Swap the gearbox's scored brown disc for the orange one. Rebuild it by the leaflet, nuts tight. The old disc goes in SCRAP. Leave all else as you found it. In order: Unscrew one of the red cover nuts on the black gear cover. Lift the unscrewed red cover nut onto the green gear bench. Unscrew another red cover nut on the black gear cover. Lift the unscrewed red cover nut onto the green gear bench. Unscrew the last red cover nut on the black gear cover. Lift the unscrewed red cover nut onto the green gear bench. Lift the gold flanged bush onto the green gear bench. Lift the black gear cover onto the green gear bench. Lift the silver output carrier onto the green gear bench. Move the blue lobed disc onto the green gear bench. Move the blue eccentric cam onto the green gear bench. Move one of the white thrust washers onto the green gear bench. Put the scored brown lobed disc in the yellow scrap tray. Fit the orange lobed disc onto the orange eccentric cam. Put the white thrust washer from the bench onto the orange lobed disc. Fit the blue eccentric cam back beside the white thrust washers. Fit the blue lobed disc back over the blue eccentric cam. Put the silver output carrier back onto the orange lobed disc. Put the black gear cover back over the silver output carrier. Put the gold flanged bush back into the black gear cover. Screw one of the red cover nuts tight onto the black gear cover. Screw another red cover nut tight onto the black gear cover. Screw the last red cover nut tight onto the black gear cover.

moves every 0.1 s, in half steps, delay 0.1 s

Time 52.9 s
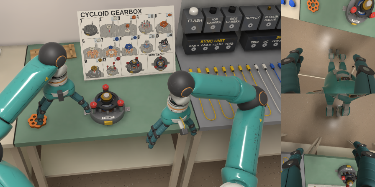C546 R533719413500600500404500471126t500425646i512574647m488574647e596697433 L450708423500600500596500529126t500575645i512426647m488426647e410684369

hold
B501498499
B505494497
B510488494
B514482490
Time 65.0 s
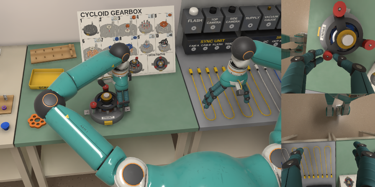C546 R584719453500600500401500487126t500425646i512574647m488574647e649697463 L491749476501600496481504598024t500521645i512479646m488480646e440698424

L502500499500614500500
L501500497501616502500e503506507
L502500499501616502500
L502500499500616500500
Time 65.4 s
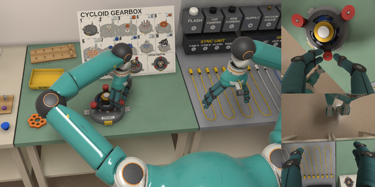C546 R584719453500600500401500487126t500425646i512574647m488574647e649697463 L492749476498600497563503578026t500522646i512479647m488479647e440700425

L501502497498614501500e498506501
L501500497500614500500
L501498497500616500500
L499500498500616500500
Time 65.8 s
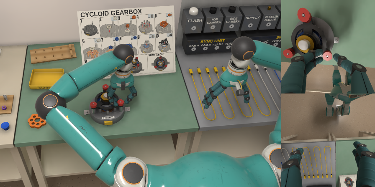C546 R584719453500600500401500487126t500425646i512574647m488574647e649697463 L492749476497600500600503501026t500522646i512479647m488479647e440702426

L497500499500614500500e494506496
L497500497500614500500
L499500498500616500500
L497502499501616502500e494508496
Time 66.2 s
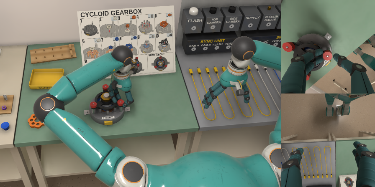C546 R584719453500600500401500487126t500425646i512574647m488574647e649697463 L492749475499600503556503417026t500522646i512479647m488479647e437705425

L497502499501616502500
L497500499498616501500
L498502501498614501500e496512500
L499502503500606500500
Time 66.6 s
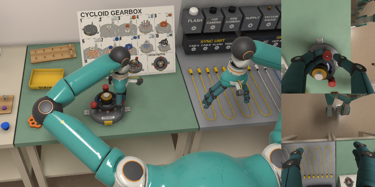C546 R584719453500600500401500487126t500425646i512574647m488574647e649697463 L491749475501600503483503402026t500522646i512479647m488479647e436706424

L498500501500566500500
L500500500500524500500
hold
hold
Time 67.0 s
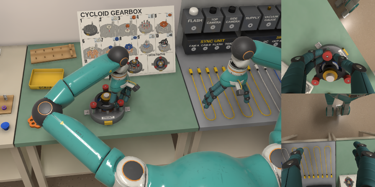C546 R584719453500600500401500487126t500425646i512574647m488574647e649697463 L491749475502600503445504417026t500522646i512479647m488479647e436708424

L500500500500496500500t500496500i500505500m500505500
L500500500500494500500t500495500m500506500
L500500500500494500500t500495500i500506500
L500500500500492500500i500506500m500506500
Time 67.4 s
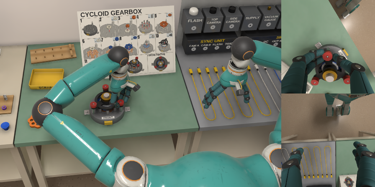C546 R584719453500600500401500487126t500425646i512574647m488574647e649697463 L491749475502600503447504415019t500519646i512482647m488482647e436708424

L500500500500490500500t500496499i500503499m500504499
L500500500500482500500t500490496i500507497m500508497
L499500498500454500500t500484493i500511495m500512494e501492497
L501500497500422500500t500483492i500512495m500513494
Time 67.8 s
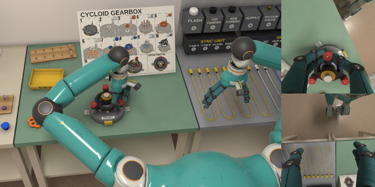C546 R584719453500600500401500487126t500425646i512574647m488574647e649697463 L491749475502600503459503409017t500518646i512484647m488484647e436708424

L502500499500402500500t500483493i500513495m500514495
L502498499500390500500e507484502
L503498501500386500500
L503500501500386500500
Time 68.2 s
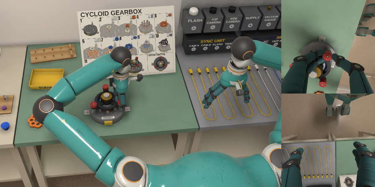C546 R584719453500600500401500487126t500425646i512574647m488574647e649697463 L491749475499600503533503406016t500517645i512484646m488484647e437705424

L501500502502386499500
L501498502502384499500e508488503
L501498502500384500500
L501500502499386498500
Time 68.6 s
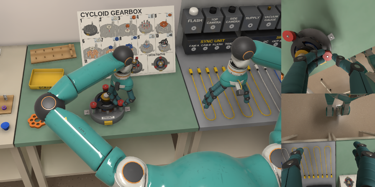C546 R584719453500600500401500487126t500425646i512574647m488574647e649697463 L492749475496600501594504465016t500517645i512484646m488484647e438703425

L499500503502386499500e506486500
L499500503502384499500
L499500503500384500500
L499500503500386500500
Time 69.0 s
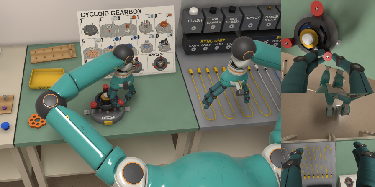C546 R584719453500600500401500487126t500425646i512574647m488574647e649697463 L492749476497600498587503549016t500517645i512484646m488485647e440701425

L499500503500386500500e503488497
L496500501502386499500
L496500501502386499500
L496500501500384500500e499490492
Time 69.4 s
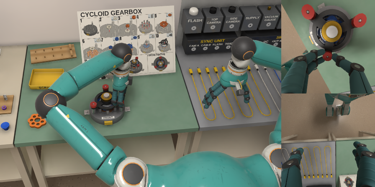C546 R584719453500600500401500487126t500425646i512574647m488574647e649697463 L491749476499600497519503598016t500517645i512484646m488484647e440699425

L496500500499384498500
L497500499500386500500
L497500499500386500500
L497500499500386500500e497488486
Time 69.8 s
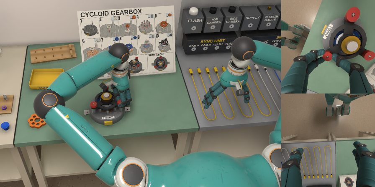C546 R584719453500600500401500487126t500425646i512574647m488574647e649697463 L491749476502600497437504577016t500517645i512484646m488484647e439698423

L497500497500386500500
L499500496500386500500
L499500498500384500500
L499500498500392500500e500486489
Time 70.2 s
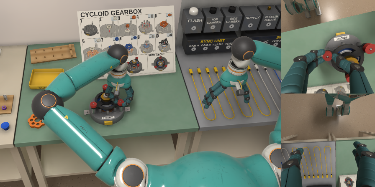C546 R584719453500600500401500487126t500425646i512574647m488574647e649697463 L491749476503600500400503501016t500517645i512484646m488484647e439696421

L499500498500434500500
L499500498500478500500
hold
L500500500500500500500
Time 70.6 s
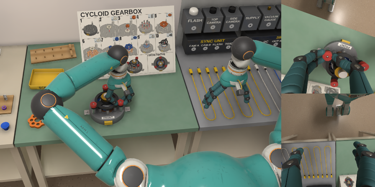C546 R584719453500600500401500487126t500425646i512574647m488574647e649697463 L491749476503600501408503462015t500517645i512484646m488484647e439694419

Lt500488495i500509497m500510496
L500500500500504500500t500496499i500503499m500504499
L500500500500514500500t500501500i500499500m500499500
L500498500500548500500t500502500i500498500m500498500
L498498501500584500500t500503500i500497500m500497500
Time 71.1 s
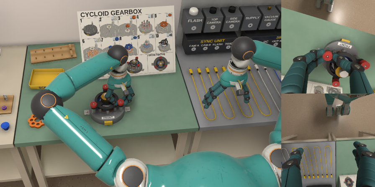C546 R584719453500600500401500487126t500425646i512574647m488574647e649697463 L491749476503600501404503471018t500519646i512483647m488483647e439694419

L499498503500604500500t500503500i500497500m500497500
L501500502500612500500m500497500e504506509
L503500501500614500500
L503498501501614502500m500498500
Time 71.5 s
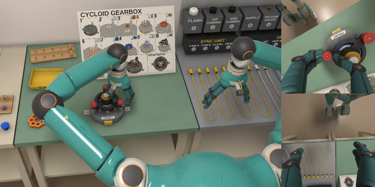C546 R584719453500600500401500487126t500425646i512574647m488574647e649697463 L491749476504600498412504547025t500522646i512480647m488480647e439696421

L501500502501616502500
L501500502500616500500e504506511
L503500501500616500500m500500499
L503500501501616502500
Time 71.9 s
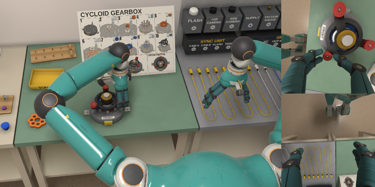C546 R584719453500600500401500487126t500425646i512574647m488574647e649697463 L491749476501600496480504598026t500522646i512479647m488478647e439698423

L502500499501614502500e502504506
L502500499500614500500
L504500499500616500500
L501500497498616501500
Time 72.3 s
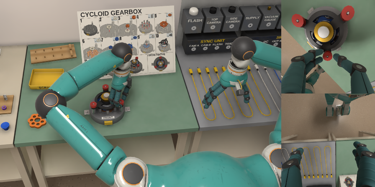C546 R584719453500600500401500487126t500425646i512574647m488574647e649697463 L492749476498600497563503578026t500522646i512479647m488479646e440700425

L501500497499616503500e498504501
L501502497500614500500
L499500498500614500500
L499500498500616500500e494508496
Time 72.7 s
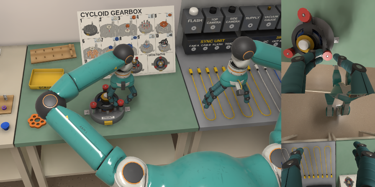C546 R584719453500600500401500487126t500425646i512574647m488574647e649697463 L492749476497600500600503502026t500522646i512479647m488479646e439702426

L499500498500616500500
L499498498500614500500
L497500499500614500500e494508496
L497502499500616500500
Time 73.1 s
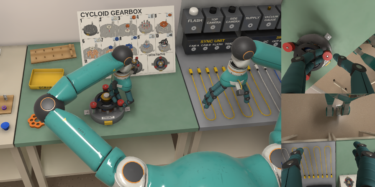C546 R584719453500600500401500487126t500425646i512574647m488574647e649697463 L492749475498600503556503417026t500522646i512479647m488479646e438704425

L497502499501616502500
L497502499501616502500e494508496
L498502501498616501500
L498502501498606501500
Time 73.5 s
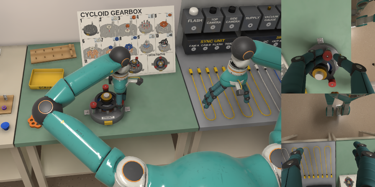C546 R584719453500600500401500487126t500425646i512574647m488574647e649697463 L491749475501600504483504402026t500522646i512479647m488479646e436706424

L498502501500566500500
L500500500500524500500
hold
hold
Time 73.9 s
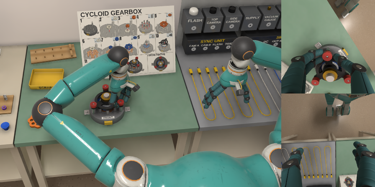C546 R584719453500600500401500487126t500425646i512574647m488574647e649697463 L491749475502600503445503417026t500522646i512479647m488479646e436708424

L500500500500496500500t500495500i500505500m500504500
L500500500500494500500i500506500
L500500500500492500500t500495500m500505500
L500500500500492500500t500499500i500501500m500505500
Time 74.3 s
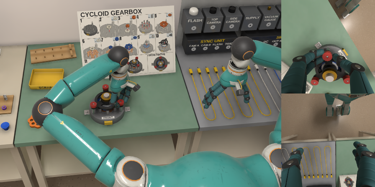C546 R584719453500600500401500487126t500425646i512574647m488574647e649697463 L491749475502600503447503415020t500519646i512482647m488481647e436708424

L500500500500490500500t500496498i500504498m500502499
L500500500500482500500t500489496i500508497m500506498
L500500500500454500500t500484493i500513495m500510496e501492497
L502500499500424500500t500483493i500513495m500511496
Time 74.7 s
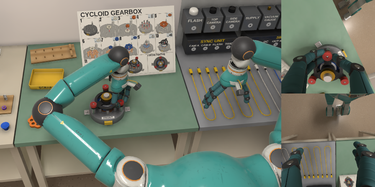C546 R584719453500600500401500487126t500425646i512574647m488574647e649697463 L491749475502600503459503409017t500518645i512483647m488483646e436708424

L503500501502402499500i500513495m500511496
L501498502500390500500e504488500
L501498502500386500500
L501500502500384500500
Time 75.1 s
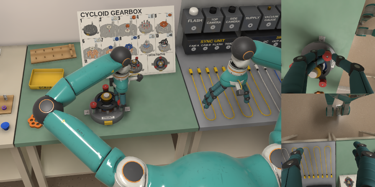C546 R584719453500600500401500487126t500425646i512574647m488574647e649697463 L492749475499600503533503406016t500517645i512484646m488483646e437706424

L501498502502384499500e505490502
L499498503500386500500
L499500503500386500500e507486502
L499500503500384500500
